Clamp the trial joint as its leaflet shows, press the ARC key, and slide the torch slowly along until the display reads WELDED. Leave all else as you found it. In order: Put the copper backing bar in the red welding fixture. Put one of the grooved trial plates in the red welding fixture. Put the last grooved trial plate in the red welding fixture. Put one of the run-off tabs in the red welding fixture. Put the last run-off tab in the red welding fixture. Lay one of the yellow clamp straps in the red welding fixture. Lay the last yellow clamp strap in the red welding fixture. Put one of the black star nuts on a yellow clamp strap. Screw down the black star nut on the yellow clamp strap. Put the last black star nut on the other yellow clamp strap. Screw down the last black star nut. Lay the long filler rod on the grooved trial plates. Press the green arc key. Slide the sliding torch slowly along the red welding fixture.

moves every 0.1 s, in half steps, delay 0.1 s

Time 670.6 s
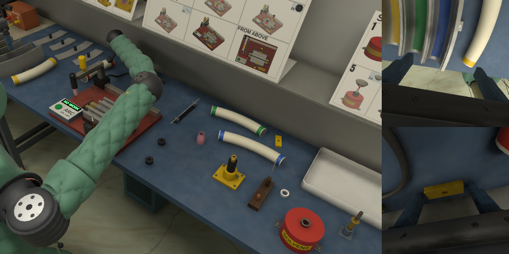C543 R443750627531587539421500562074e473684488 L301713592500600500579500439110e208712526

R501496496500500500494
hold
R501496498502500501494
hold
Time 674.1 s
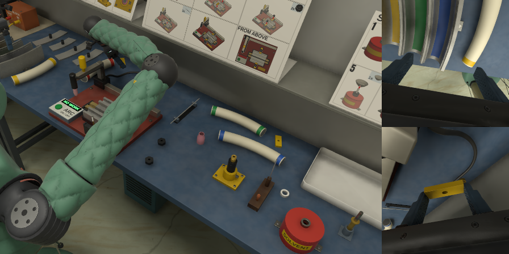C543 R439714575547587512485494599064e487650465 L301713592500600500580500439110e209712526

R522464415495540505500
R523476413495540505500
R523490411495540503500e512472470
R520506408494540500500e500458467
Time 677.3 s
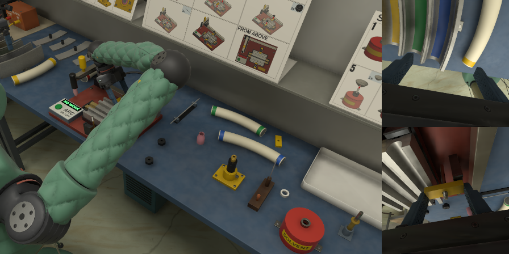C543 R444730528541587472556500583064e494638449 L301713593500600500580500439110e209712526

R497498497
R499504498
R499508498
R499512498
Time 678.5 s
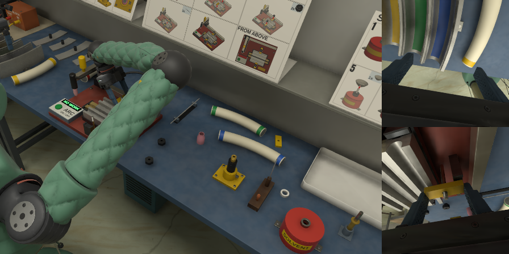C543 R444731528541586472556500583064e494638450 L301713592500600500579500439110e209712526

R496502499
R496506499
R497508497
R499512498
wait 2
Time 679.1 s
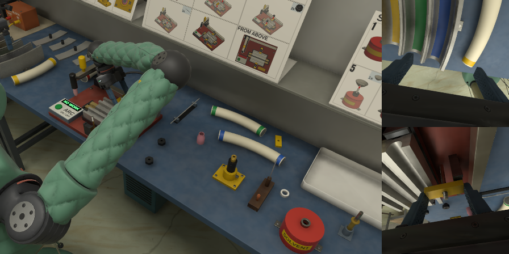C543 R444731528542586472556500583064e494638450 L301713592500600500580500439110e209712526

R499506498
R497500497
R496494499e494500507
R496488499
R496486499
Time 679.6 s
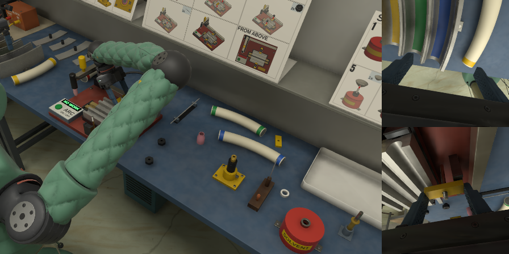C543 R444730528541586471556500583064e494637449 L301713592500600500579500439110e209712526

hold
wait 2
R499496498
R501496496
R501500496
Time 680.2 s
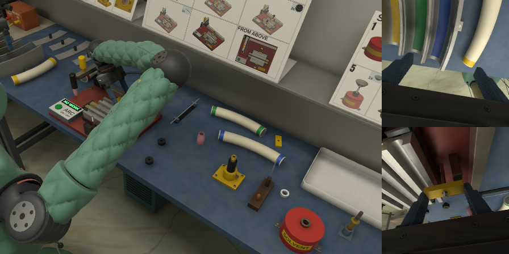C543 R444730528541587472556500583064e494637449 L301713592500600500579500439110e208712526

R501504496
R501506496
R501506496
R501508498
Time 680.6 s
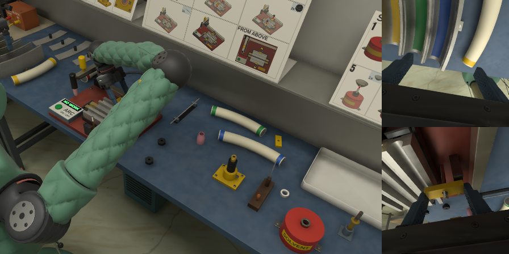C543 R444731528541587472556500583064e495638449 L301713592500600500580500439110e208712526

R501506498
hold
R501498496
hold
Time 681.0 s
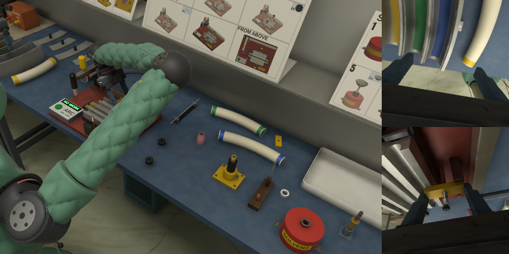C543 R444732528541587472556500583064e495639449 L301713592500600500579500439110e208712526

hold
R501498498500500500510
R501498498500500500509
hold
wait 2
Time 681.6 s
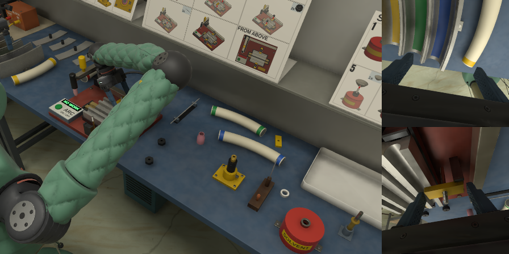C543 R444732528541587472556500583073e495639450 L301713592500600500579500439110e209712526

hold
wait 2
R499474496
R501452496
R507446496
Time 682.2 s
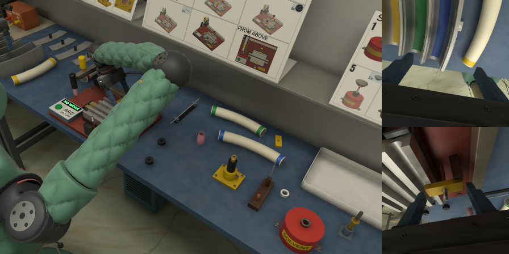C543 R444728528541587472556500583073e495637448 L301713592500600500579500439110e209712526

R518456492498498499500
R543470486496496501500e515496481
R570482479495492503500e531504469
R591492468495490505500e549514455
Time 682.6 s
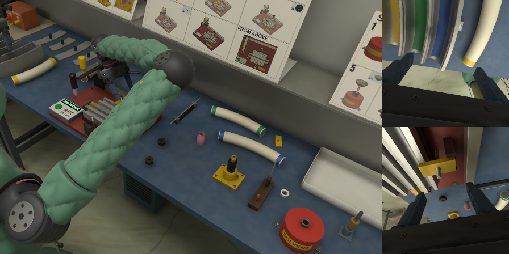C543 R452722525541587471554503584073e499635441 L301713592500600500579500439110e209712526

R601496462494486507500e557522447
R606496459494484507500e561524439
R604498459496482507500e558524436
R604498459498480506500e555524432
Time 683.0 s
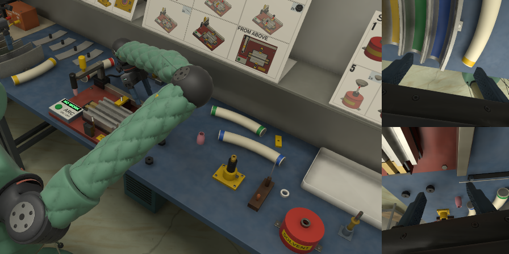C543 R474721518540588472543508590073e512638426 L301712592500600500580500439110e208712526

R606498459499478504513e553526429
R608496460499480502500e549526430
R607498462500482500500e542524432
R610498466502482499500e537524435
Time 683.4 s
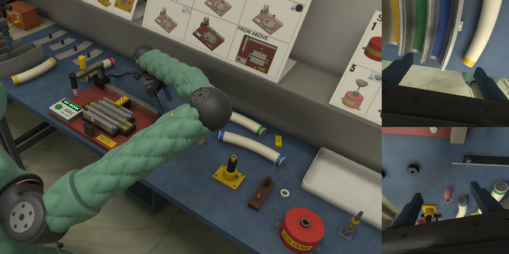C543 R496722510541588478530510595086e523643408 L301713592500600500580500439110e208712526

R608498472503482495500e532524440
R610498473504484491500e527522445
R609500477505488489500e523522450
R615500480505488487500e522522456
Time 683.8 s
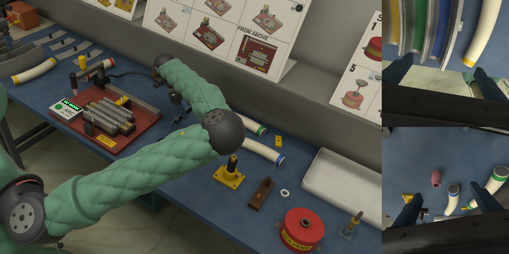C543 R522722504549586486518505598086e529647394 L301713592500600500580500439110e208712526

R618502483504490485500e518520461
R618502485505492483500e516520469
R613502488507492481500e513520472
R617504489507492481500e517528475
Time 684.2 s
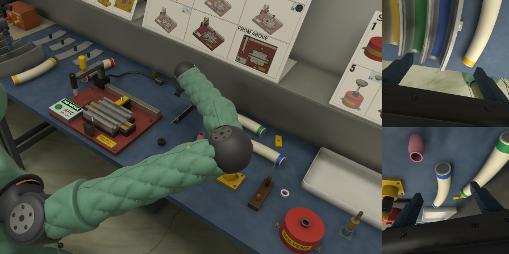C543 R544723502558581492513501599086e533651384 L301713592500600500579500439110e208712526

R614504492506494483500e526552478
R616506493506496483500e527556482
R616510493506498485500
R615510495506498485500e518548492
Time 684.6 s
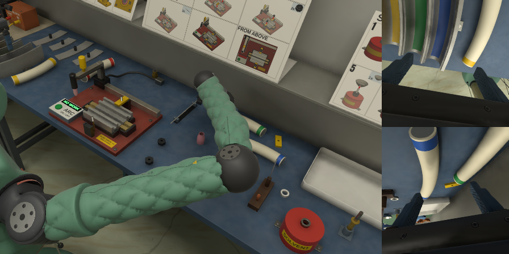C543 R571725501568574497509495599086e538660378 L301712592500600500579500439110e208712526

R613510494505498489500e520556493
R611516494504498493500e516548500
R611520494504500499500
R605528494502502509500
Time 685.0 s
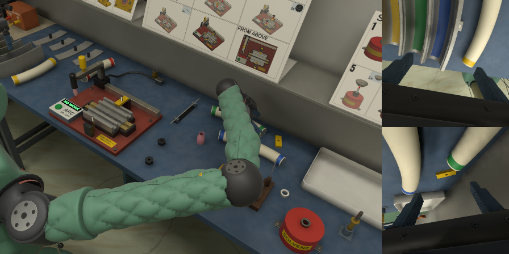C543 R591728500570571499509493599086e541669375 L301712592500600500579500439110e208712526

R599536493500504516500
R582542494498504524500
R567544495496506530500
R545542495495504528500
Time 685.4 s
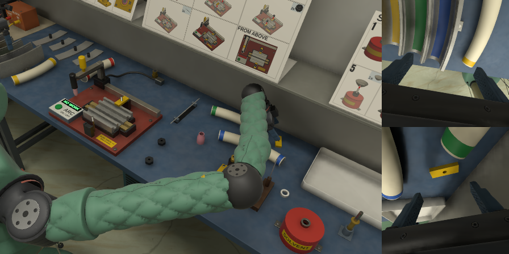C543 R610737499557582495513497599086e543676380 L301713592500600500580500439110e208712526

R524534494495502519500
R510518494
R503504497
R501498498502502501500
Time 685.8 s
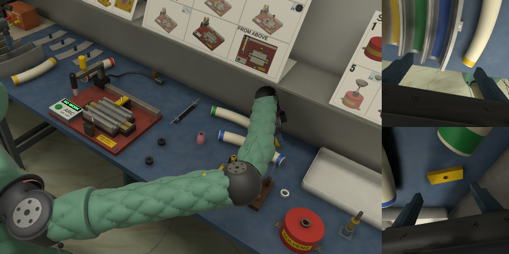C543 R613742498550586493514500599086e543678383 L301713592500600500579500439110e208712526

hold
R501498498500500500500
R501500498
R499514502500502500500
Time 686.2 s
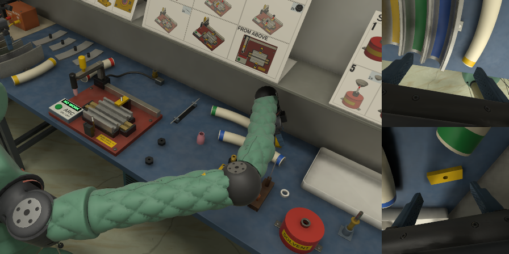C543 R613742498550587493515500599086e543678383 L301713592500600500580500439110e208712526

R499528504500506500500
R499536504
R500530500
R501516498
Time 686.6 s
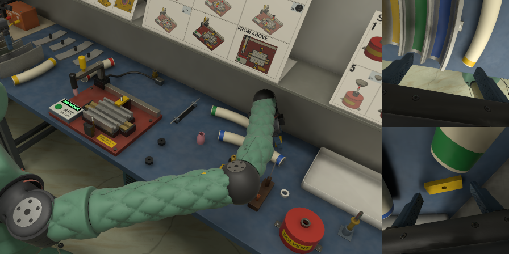C543 R613749499549587491517501599086e543681386 L301713592500600500579500439110e208712526

hold
hold
R501498498500500500494
R501498498
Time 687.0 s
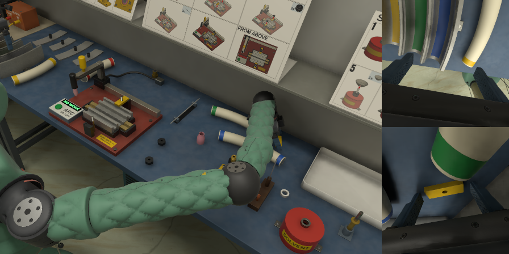C543 R613750500549586491517500599086e544681386 L301713592500600500580500439110e208712526

R501498496500500500494
R499498496502500501494e498498514
hold
R501496498500500500494
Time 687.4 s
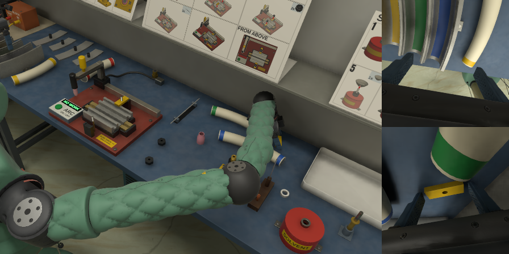C543 R613750499549587492517500599074e543680386 L301713592500600500579500439110e208712526

R501498498500500500494
hold
R501498496500500500494
hold
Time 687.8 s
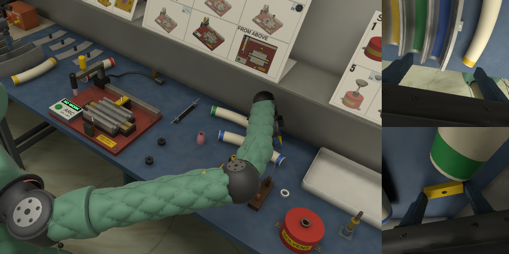C543 R613750500549587491517500599064e543680386 L301713592500600500580500439110e208712526

R499498496500500500494
R499498498
hold
hold
hold
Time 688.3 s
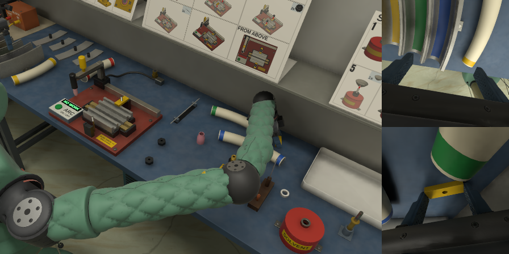C543 R613750500549587491517500599064e543680386 L301713592500600500579500439110e208712526

hold
hold
R501500498
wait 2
R499478498
R495456497501500498500
R476432490501500490500
R454422480501502482500
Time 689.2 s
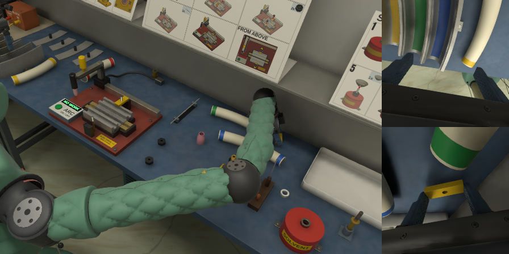C543 R611743499552585491517500599064e543677384 L301713592500600500580500439110e208712526

R430426476500502475500
R412442473501504473500
R399460474500504475500
R394468479501504480500e492474490
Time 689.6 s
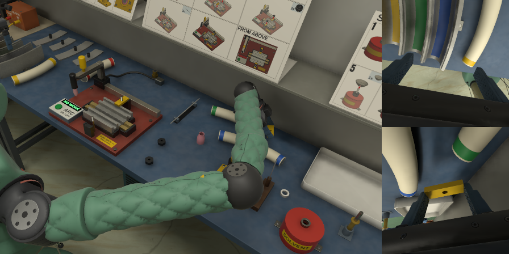C543 R594730494566574491518495598064e541670374 L301713592500600500580500439110e208712526

R392476485502506486500e491472502
R387478489503506490500
R386484493501508496500
R384486495502508501500
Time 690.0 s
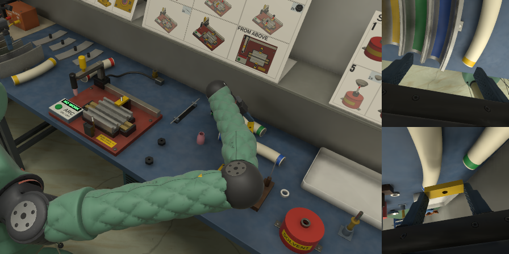C543 R571726492572569489522492597064e540665373 L301713592500600500580500439110e208712526

R385488499501508502500
R384490501501508504500e489480541
R382492502502508509500e488478546
R384494503501508511500e489482549
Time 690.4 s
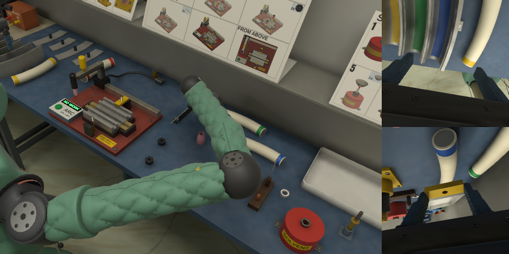C543 R544724493568572486528492596064e538661378 L301713592500600500579500439110e208712526

R384494503501508511500e488484553
R381496504501508511500e487486557
R381496506501508511500e484480560
R385494505501510511500e471456563
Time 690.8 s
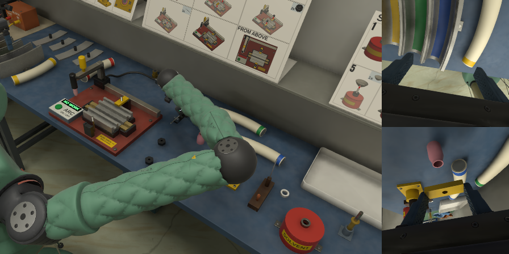C543 R522723494563576484533493594064e535657388 L301713592500600500579500439110e208712526

R384494503501510513500e465450563
R380494502501510513500e465458565
R382496502501508511500e456446565
R384496501502508509500e452446566
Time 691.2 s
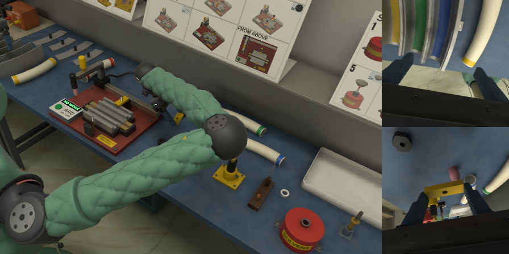C543 R495723495556581481540494592064e528646399 L301713592500600500579500439110e208712526

R381492498502508507500e457462570
R383494497500510506500e463480571
R385494497500510506500e461480572
R383492497500508506500e458480574
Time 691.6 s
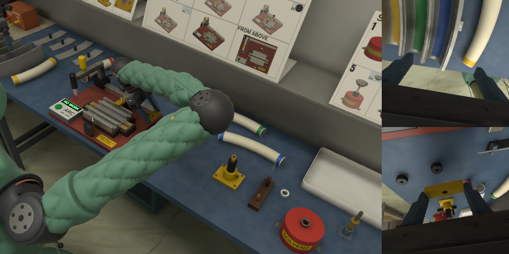C543 R474722495552583478545495589064e519638411 L301713592500600500579500439110e208712526

R384490495500508506500e454480573
R382490494500508506500e450480574
R382490494500508506500e446482575
R383490497498508506500e444482574
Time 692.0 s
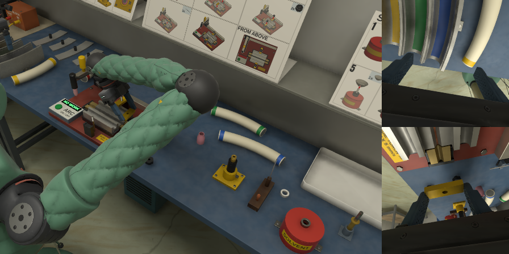C543 R449720494548584476550496587064e509633424 L301713592500600500579500439110e208712526

R385490497498508506500e442486574
R391492497500508506500e443490568
R405496498500508506500e449494561
R424502499498506506500e459502555
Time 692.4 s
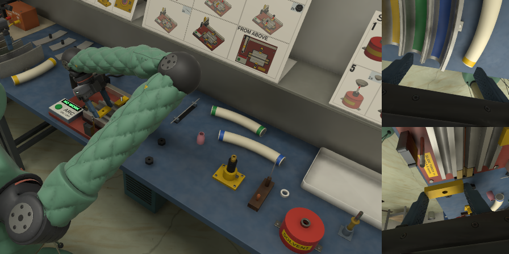C543 R427719494544586473555498584064e498629436 L301713592500600500579500439110e209712526

R452514500498504506500e474510545
R476520498
R490514497
hold
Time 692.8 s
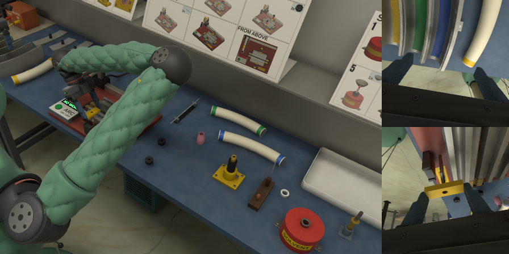C543 R421723494541587472556500583064e495630441 L301713592500600500579500439110e209712526

hold
hold
R501508496
R503518495
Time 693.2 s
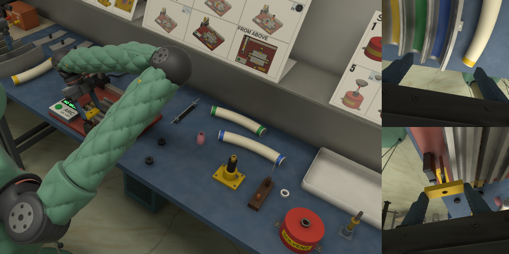C543 R420723494541587472556500583064e495630441 L301713592500600500580500439110e208712526

R503522497
R501520498
R501520498
R499520496
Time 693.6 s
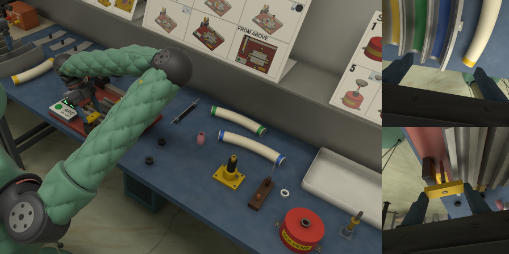C543 R421729494541587472556500583064e495633444 L301713592500600500580500439110e209712526

R499520496
R501518496
R501510498
hold
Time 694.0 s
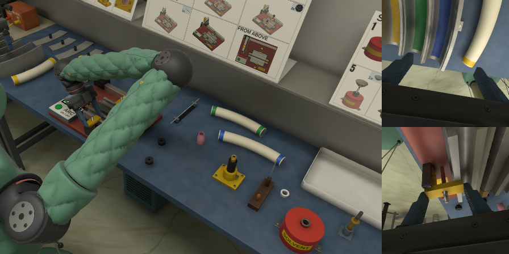C543 R421732494541587472556500583064e496635445 L301713592500600500579500439110e209712526

hold
hold
R501500496500500500510
R501500496500500500509
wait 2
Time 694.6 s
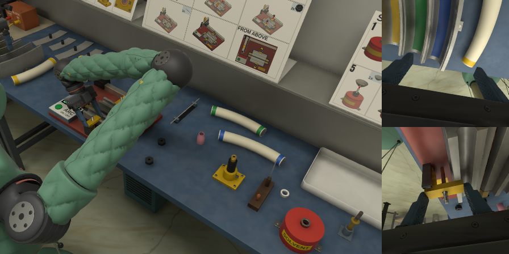C543 R421733494541586472556500583074e496635446 L301713592500600500580500439110e209712526

hold
hold
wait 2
R501474498
R501452496e493480488
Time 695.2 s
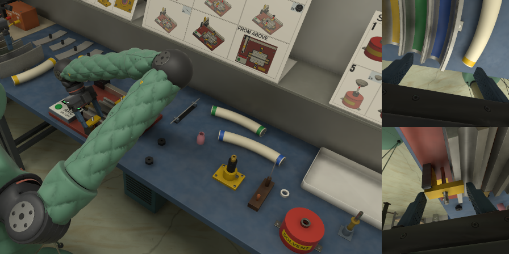C543 R421731494541586472556500583073e496635445 L301713592500600500579500439110e209712526

R506448493
R517462490501498504500
R543484484501494511500
R570502479504490516494
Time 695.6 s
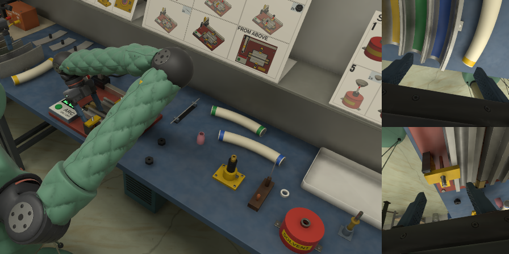C543 R425723492539588473554502584073e500632437 L300713592500600500579500439110e209712526

R592514478507488520500e591550420
R603518483509486523494e596558407
R606520488509486523494e593568404
R609522493511486521500e588576399
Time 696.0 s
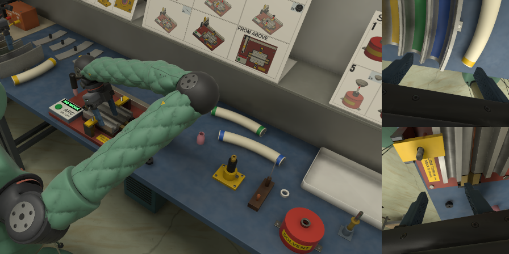C543 R442727490528594480547505588067e521644416 L301712592500600500579500439110e208712526

R609526493511484521494e578580398
R608528491511484521500e570580398
R604528488511484521497e560578398
R602528487513486520500e548576401
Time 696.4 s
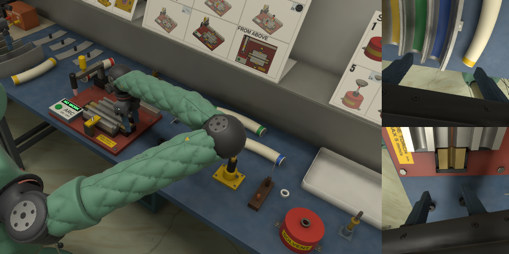C543 R465733488514598490536505593052e536660393 L301712592500600500580500439110e208712526

R596524488512486518500e538570409
R583518490511488515500e525556426
R560520493508492510500
R538522495507494506500
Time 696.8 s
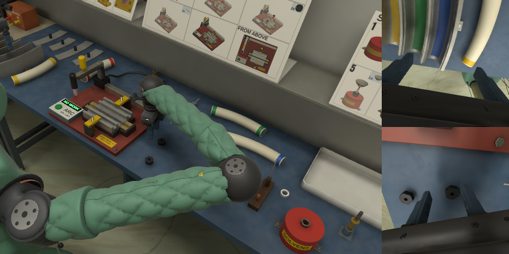C543 R484738486502600498527501596052e542672375 L301713592500600500580500439110e208712526

R517514496503496503500
hold
hold
R501498498
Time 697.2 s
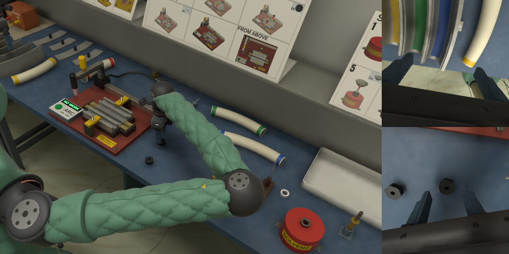C543 R487741486500600500525500597052e543674373 L301713592500600500579500439110e208712526

R502500499500502500500
R502512499500510500500
R504524499500518500500
R504530499500516500500
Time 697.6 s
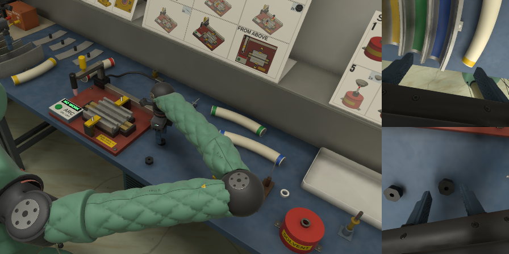C543 R488743486500600500531500595052e543675373 L301713592500600500579500439110e208712526

R502528499
R501524498
R501522498
R501514498
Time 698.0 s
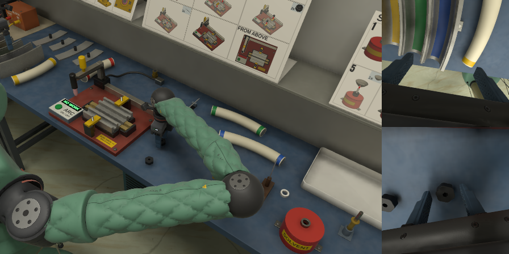C543 R488750487500600500534500594052e544678374 L301713592500600500579500439110e208712526

hold
hold
R499498496500500500460
R499498496500500500460
R501498498500500500460
